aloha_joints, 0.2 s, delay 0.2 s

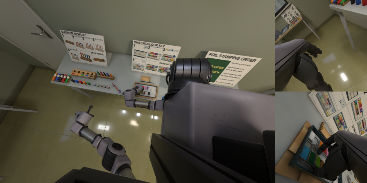R joints -15 -6 89 -42 -100 93, 201 -339 26, -39 1 -92, -14 -99 5, 20, tips 14 22 124, 23 71 126, 5 44 65, -12 42 59, -28 39 52. L joints 34 -17 40 154 40 -160, 622 -24 60, 0 0 -100, -100 0 0, 96, tips 15 12 123, 26 -105 124, 5 -106 125, -16 -106 122, -40 -102 103. Torso joints 653. Base. Camera 170 -51 888, 6 -31 -95, -98 -19 0
[0.602, -0.292, 0.697, 2.682, 0.704, -2.794, 1.00, 0.015, 0.012, 0.123, 0.026, -0.105, 0.124, 0.005, -0.106, 0.125, -0.016, -0.106, 0.122, -0.040, -0.102, 0.103, -0.270, -0.102, 1.553, -0.740, -1.746, 1.621, 0.21, 0.014, 0.022, 0.124, 0.023, 0.071, 0.126, 0.005, 0.044, 0.065, -0.012, 0.042, 0.059, -0.028, 0.039, 0.052, 0.653, 0.000, 0.000, 0.000]

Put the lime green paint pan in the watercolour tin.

[0.600, -0.291, 0.699, 2.683, 0.705, -2.796, 1.00, 0.015, 0.012, 0.123, 0.026, -0.105, 0.124, 0.005, -0.106, 0.125, -0.016, -0.106, 0.122, -0.040, -0.102, 0.103, -0.275, -0.108, 1.571, -0.748, -1.755, 1.613, 0.26, 0.015, 0.017, 0.125, 0.023, 0.072, 0.126, 0.005, 0.044, 0.065, -0.012, 0.042, 0.058, -0.028, 0.039, 0.052, 0.653, 0.000, 0.000, 0.000]
